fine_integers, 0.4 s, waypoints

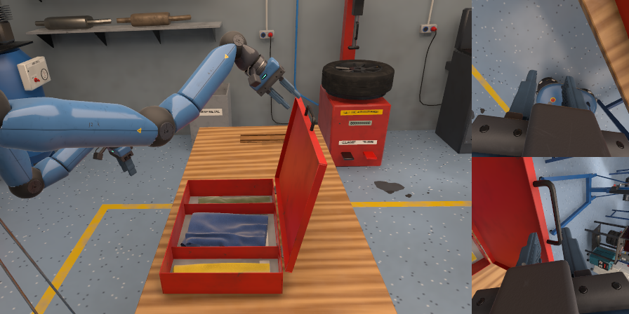R 817 -194 503, 56 -45 -70, 55 -43 72, 32. L 481 334 172, 23 4 -97, 16 -99 0, 38. Base. Camera 99 -907 834, 52 72 -45, 80 -60 -4
81682,-19359,50317,21468,10373,4256,3161,48102,33425,17220,-30917,-2423,-3592,3768,0,0,0

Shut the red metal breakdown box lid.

83903,-20228,49696,21430,10421,4326,3461,46848,35744,16349,-30775,-3143,-3825,4268,12,9,2
